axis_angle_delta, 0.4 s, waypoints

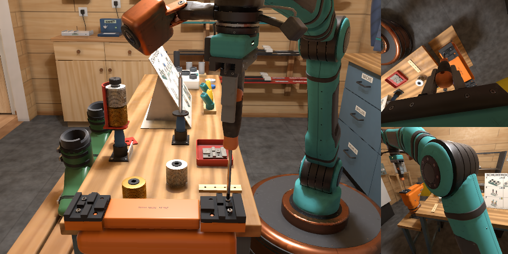R 831 -178 1113, 0 -1 -100, 100 0 0, 31. Camera 1338 -55 1292, -87 -33 -37, -36 93 1

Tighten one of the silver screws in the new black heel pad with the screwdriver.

position: -0.1 0.2 -0.1; rotation: 0.00 0.00 -1.00 56.4; gripper: 2.1
